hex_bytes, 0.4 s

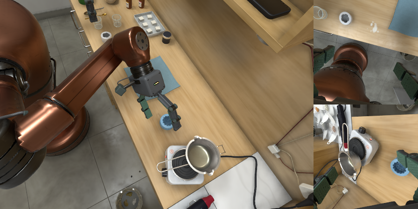R 72 514 186, 40 73 -56, -54 68 50, 138. L -219 408 590, 0 100 0, 45 0 -89, 138. Camera 1438, 9 89 44, 99 -10 0

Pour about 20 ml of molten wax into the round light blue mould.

7A281C9E59AF6DB80A001800800800800800800000
